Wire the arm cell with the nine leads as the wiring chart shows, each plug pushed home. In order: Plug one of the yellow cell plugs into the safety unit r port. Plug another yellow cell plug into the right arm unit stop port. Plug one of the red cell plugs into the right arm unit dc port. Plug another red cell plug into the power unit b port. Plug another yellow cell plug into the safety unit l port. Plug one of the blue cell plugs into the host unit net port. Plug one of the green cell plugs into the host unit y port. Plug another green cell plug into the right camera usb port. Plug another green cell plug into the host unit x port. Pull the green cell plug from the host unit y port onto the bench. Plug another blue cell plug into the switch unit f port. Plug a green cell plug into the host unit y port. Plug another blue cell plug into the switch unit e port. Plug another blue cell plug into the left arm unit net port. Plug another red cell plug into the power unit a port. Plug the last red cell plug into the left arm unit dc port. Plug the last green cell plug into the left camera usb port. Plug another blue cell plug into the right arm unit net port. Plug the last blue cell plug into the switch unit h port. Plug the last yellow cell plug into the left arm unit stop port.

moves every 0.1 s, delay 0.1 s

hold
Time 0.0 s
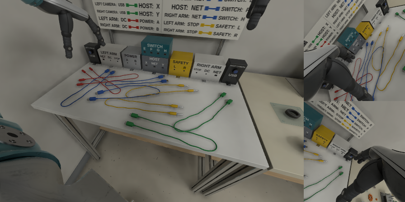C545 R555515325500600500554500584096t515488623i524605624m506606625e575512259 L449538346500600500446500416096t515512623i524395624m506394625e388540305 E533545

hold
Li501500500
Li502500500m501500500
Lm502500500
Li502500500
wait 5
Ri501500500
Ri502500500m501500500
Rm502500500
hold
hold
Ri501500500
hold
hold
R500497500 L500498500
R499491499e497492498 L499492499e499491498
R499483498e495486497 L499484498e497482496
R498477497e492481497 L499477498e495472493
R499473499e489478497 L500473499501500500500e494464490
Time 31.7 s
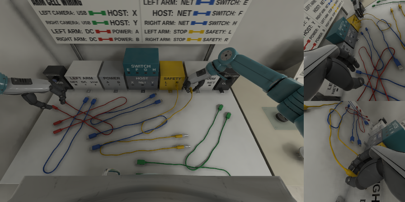C556 R554626354500600506400500502013t515532624i524560625m507559626e601566288 L410594311500600500423500436027t515474624i524432625m506432625e379582238 E500555

Rt500498500i500495500m500501499
Rt500505499i500498499m500496498
Rt501516495i498493497m499490496
Rt503527489i497489495m499486494
Rt503528488i497488495m499486494
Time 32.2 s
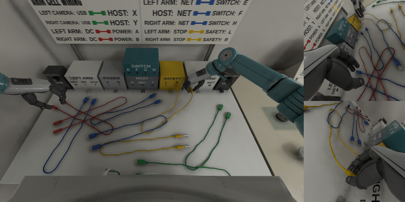C556 R554626353500600505400500502010t515533624i524557625m507558625e601566288 L410594311500600500423500436027t515474624i524432625m506432625e379582238 E500555

Ri498487495m499486494
R500499501m499485493
R500498502
hold
hold
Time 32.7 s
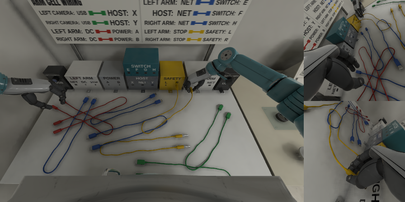C556 R554625354500600505400500501008t516535624i524557625m509558625e600566288 L410594311500600500423500436027t515474624i524432625m506432625e379582238 E500555

hold
R500500505t503529486i497485493m496483491
R500500509t503530486
R500499512500499500500
R501499513
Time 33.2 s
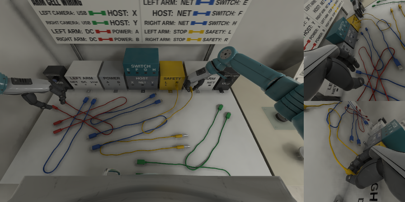C556 R554625355500600505400500501007t517535623i524557625m510557625e599566290 L410594311500600500423500436027t515474624i524432625m506432625e379582238 E500555

R501499513501499500500
R501499514501499500500
hold
R501499507
R501499505
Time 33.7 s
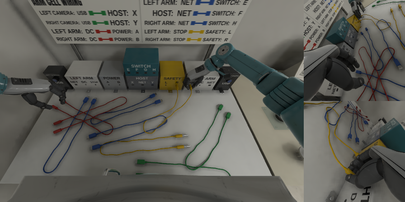C556 R554625359500600504400500499007t518535623i524557625m510557625e593565294 L410594311500600500423500436027t515474624i524432625m506432625e379582238 E500555

hold
R501499504
R500499501t500530486m495482490
R500499498
R500499498e507497497
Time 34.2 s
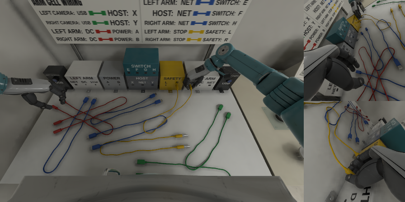C556 R554625359500600505400501499007t518535623i524558625m509557625e593565293 L410594311500600500423500436027t515474624i524432625m506432625e379582238 E500555

Rt501523491i498489496m499487494
R500499501t501508498i500496499m501495498
R500497502t501500500i500501500m501500500
R501489498t501499500i500501500m501501500
R503479491t501499499i500502499m501502499
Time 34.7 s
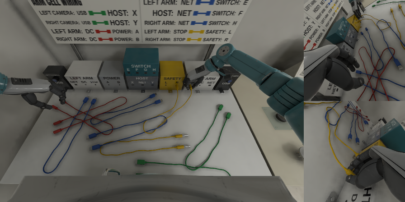C556 R554625359500600505400501499011t517533624i524559625m506559626e596563292 L410594311500600500423500436027t515474624i524432625m506432625e379582238 E500555

R509472480500503500500t500498499i500502499m501502499
R516470472500507500500t500493500i500507500m500508500
R524472465499513501500t499493501i500508501m500509501
R530475459498518501500t499494501m499507500
R535478456497522501500t499497501
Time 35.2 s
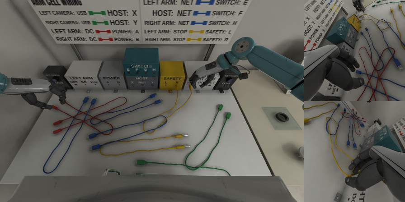C556 R560611348501600506400501510022t517529624i524565625m507565625e612559281 L410594311501600500423500436027t515474624i524432625m506432625e379582238 E500555

R536480456497524501500e541475443
R536481455497524502500
R536481455498522502500
R533483460498519501500
R528485466498515501500
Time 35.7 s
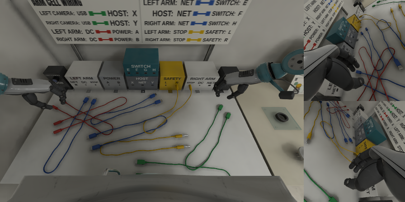C556 R579600324501600502413500550028t516525625i524568625m506569625e633546250 L410595311501600500423500436027t515474624i524432625m506432625e379582238 E500555

R522488474499510501500
R516492481499506500500
R509496490499503500500
R503499497
hold
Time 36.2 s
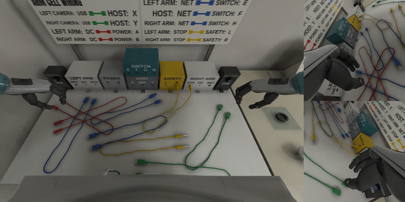C556 R589595311500600500423500564028t516525625i524568625m506569625e636536232 L410595311500600500423500436027t515474624i524432625m506432625e379582238 E500555

hold
B500499499
B501492492
B502478478
B502463464
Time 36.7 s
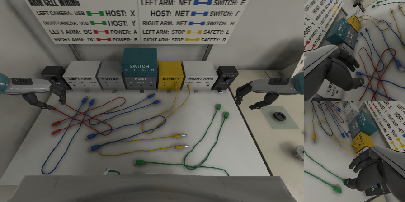C556 R590594311501600500423500564028t516526625i524568625m506569625e637536232 L410595311501600500423501436027t515474624i524432625m506432625e380582238 E500555

B502451453
B503445447
B503445447
B502450451
B502459459
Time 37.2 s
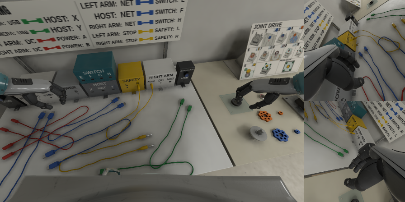C556 R589595311500600500423500564028t516526625i524568625m506569625e632535234 L410595311500600500423500436027t515474624i524432625m506432625e375582235 E500555

B502472472
B501488487
hold
hold
hold
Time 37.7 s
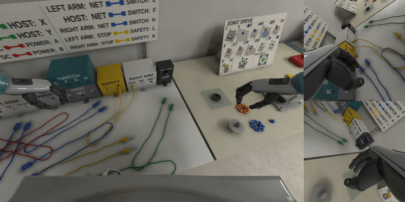C556 R590595311500600500423500564028t516526625i524568625m506569625e636535232 L410595311500600500423500436027t515474624i524432625m506432625e379582238 E500555

hold
hold
hold
L489503494500496500500
L478505488500492500500
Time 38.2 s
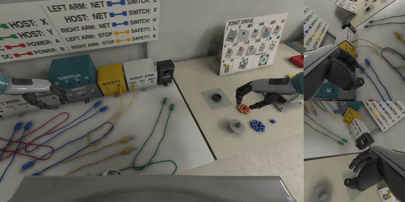C556 R589595311500600500423500564028t516526625i524568625m506569625e636536232 L408595310500600500425500434027t515474624i524432625m506432625e379583236 E500555

L466508482500486500500
L458510478500481501500
L452513474500475502500
L448513471500470502500
L448512471500467502500
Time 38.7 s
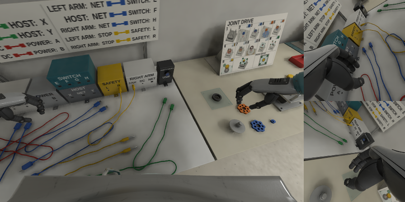C556 R589595311500600500423500564028t516526625i524568625m506569625e636536232 L389600300500600501450501413027t515474624i524432625m506432625e383587222 E500555

L450511473500467502500
L452511474500467502500e519511481
L452512474499467502500e517510486
L452512474499467502500
L451512474499467502500
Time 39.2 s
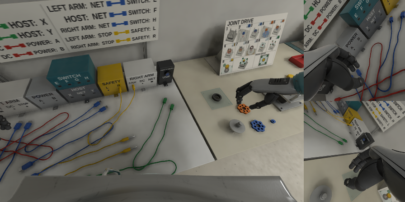C556 R589595311500600500423500564028t516526625i524568625m506569625e636536232 L362606285497600500508500400027t515474624i524432625m506432625e393593209 E500555

L449514474500468502500
L448517474500469501500
L452518476499473501500
L458519480499478502500
L467517485499484502500
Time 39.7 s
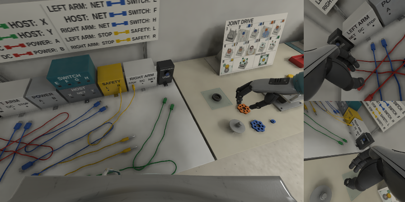C556 R589595311500600500423500564028t516526625i524568625m506569625e636535232 L334616270497600497561500421027t515474624i524432625m506432625e397596208 E500555

L477514489500490501500
L487508495500495501500
hold
hold
hold
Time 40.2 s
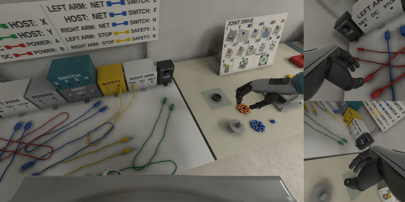C556 R589595311500600500423500564028t516526625i524568625m506569625e636535232 L327619267496600496569500427027t515474624i524432625m506432625e397596209 E500555

hold
L499516501502500498500t500499500i500501500m500501500
L498531501504499496500t500496500m500502500
L498533500503499497500t500499500m500501500
L499525500t500495500i500502500m500502500
